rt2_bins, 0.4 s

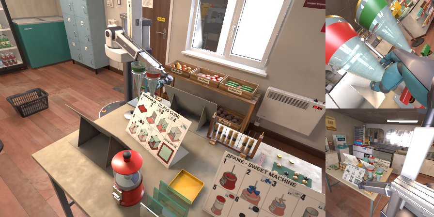R 99 704 175, 70 71 -2, 71 -70 2, 52, tips 16 13 123, 21 82 123, 4 78 123, -13 75 120, -28 73 107. Base. Camera 878 1737 845, -55 -63 -55, -78 62 7

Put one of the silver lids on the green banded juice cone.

0 104 105 136 125 127 128 81 127 125 127 128 134 128 128 133 128 128 137 128 128 137 126 128 128 128
